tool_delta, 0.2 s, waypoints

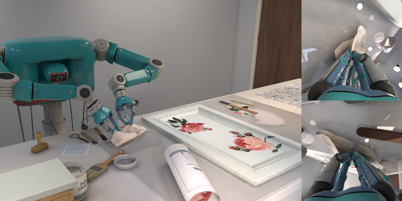R -144 531 1231, 61 79 1, 24 -19 95, 1, tips 0 -4 124, 6 0 128, 0 10 126, -9 0 128. L -94 529 1330, 31 72 -62, 95 -26 18, 1, tips 0 6 125, 8 0 128, 0 -9 126, -6 0 126. Camera 566, 0 30 95, 100 -1 0

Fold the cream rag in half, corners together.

R500500500500500499499t500508496i482500491m500483490r519500489 L499499499499500499499t500489494i482500492m500515492r514500493
